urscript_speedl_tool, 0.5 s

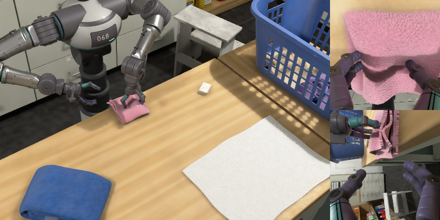R -193 1036 1092, 95 31 6, -29 92 -26, 45, tips 0 -29 96, 8 27 97, -8 28 97. L -59 1052 1069, 0 100 -1, -88 0 -47, 50, tips 0 30 96, 8 -31 97, -8 -30 97. Camera 1076, 4 71 70, 100 -5 0

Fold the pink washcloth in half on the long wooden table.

speedl(in_tool([-0.003, 0.004, -0.009, 0.10, 0.01, -0.72]), a=5) # right
rq_move(34) # right
set_thumb([0.000, -0.018, 0.000]) # right
set_index([0.000, 0.020, 0.000]) # right
set_middle([0.000, 0.017, 0.001]) # right
speedl(in_tool([-0.011, 0.002, 0.000, 0.00, 0.00, 0.00]), a=5) # left
rq_move(108) # left
set_thumb([0.000, 0.000, 0.000]) # left
set_index([0.000, 0.000, 0.000]) # left
set_middle([0.000, 0.000, 0.000]) # left
